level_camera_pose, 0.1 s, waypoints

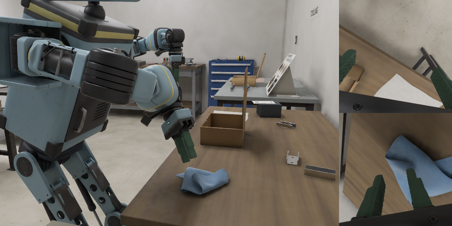R 49 293 721, 31 81 -50, -39 59 71, 32. L 27 155 1351, 0 100 0, -6 0 100, 110. Base. Camera 378, 0 23 97, 100 1 0
R512573430531581450461559571032 L507539588500600500494500600110 B500500500

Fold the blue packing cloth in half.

R512574430537578449459563566036 B501501500
